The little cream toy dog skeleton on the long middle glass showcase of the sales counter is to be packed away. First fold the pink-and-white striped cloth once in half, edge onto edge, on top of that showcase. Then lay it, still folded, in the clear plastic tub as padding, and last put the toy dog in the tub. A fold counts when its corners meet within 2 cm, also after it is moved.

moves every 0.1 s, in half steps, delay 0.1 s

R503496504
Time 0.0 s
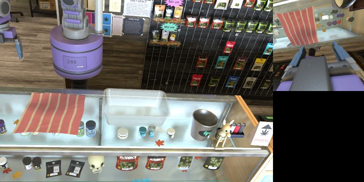C538 R372642478500600501400500492094e384554529

B500503500
B501511500
B502522500
R512496502 B503533500
B503542500
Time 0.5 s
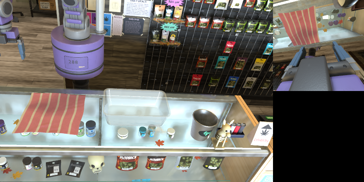C538 R379642478501600501400501492094e394553529

B504550500
B505557500
B505561499
B505564499
B506566500
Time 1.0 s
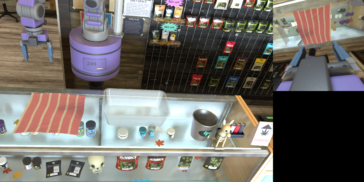C538 R412642478500600501400500492094e425553530

B506566500
B505564500
B505560500
B505555500
B504547500
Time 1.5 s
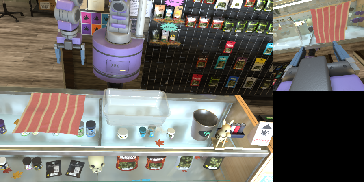C538 R444642478500600501400500492094e452554529

B503539500
B502530500
B502520500
B501509500
hold
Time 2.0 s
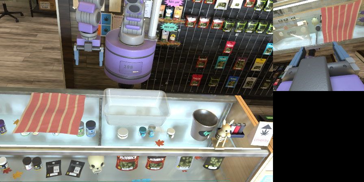C538 R461642478500600501400500492094e471554529

hold
hold
hold
hold
hold
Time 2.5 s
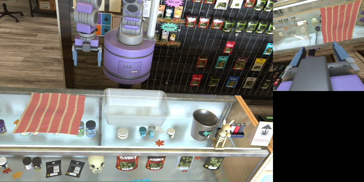C538 R460642478500600501400500492094e472554529

hold
hold
hold
R470524517500532500489
R440550531500566500479
